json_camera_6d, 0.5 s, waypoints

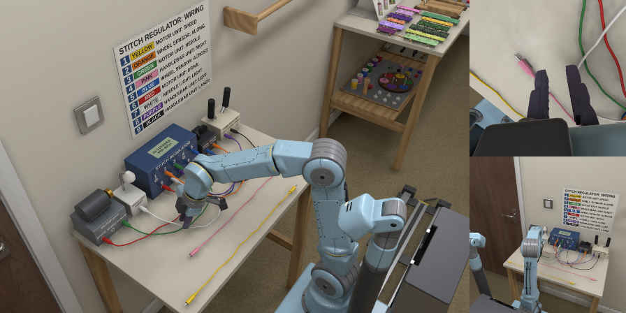R -143 195 1272, -30 79 54, -41 -61 68, 20. Base. Camera 1939, -1 -74 -67
{"arm": {"position": [-0.143, 0.195, 1.272], "rotation": [-0.864, 0.019, -0.504, -0.408, -0.613, 0.676], "gripper": 0.020}, "base": [0.000, 0.000, 0.000]}

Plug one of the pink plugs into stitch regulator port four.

{"arm": {"position": [-0.112, 0.224, 1.267], "rotation": [-0.707, 0.197, -0.679, -0.669, -0.499, 0.552], "gripper": 0.020}, "base": [0.000, 0.000, 0.000]}
